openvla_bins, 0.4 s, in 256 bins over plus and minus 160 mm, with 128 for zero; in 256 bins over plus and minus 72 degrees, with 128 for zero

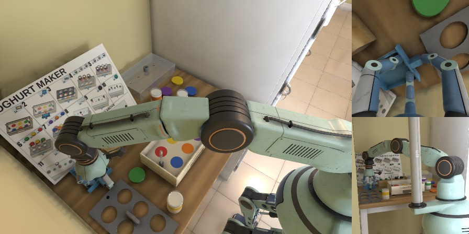R -249 204 701, -4 63 78, -9 77 -63, 40, tips 0 -26 148, 28 16 147, -23 12 147. Base. Camera 1527, 4 -63 -78

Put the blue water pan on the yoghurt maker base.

128 126 126 128 128 128 32 128 135 124 113 119 120 137 126 123 128 128 128
